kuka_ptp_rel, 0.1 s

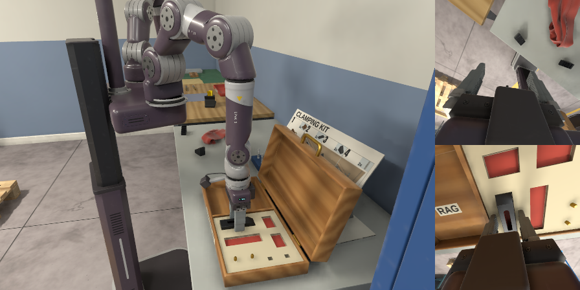R joints 70 39 53 88 -40 0 -15, 160 -461 46, 0 0 -100, -26 -96 0, 46. L joints 51 18 16 127 0 19 -40, 243 412 253, 0 1 -100, 18 -98 0, 94. Torso joints 884. Base. Camera -166 -1022 572, 39 83 -40, 90 -44 -1

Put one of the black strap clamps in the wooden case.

R: PTP_REL {A1 0.00, A2 -0.69, A3 -1.21, A4 1.88, A5 0.01, A6 0.00, A7 -0.01}
R: GRIP(46.5)
L: PTP_REL {A1 0.05, A2 0.06, A3 0.01, A4 -0.05, A5 0.03, A6 -0.01, A7 -0.08}
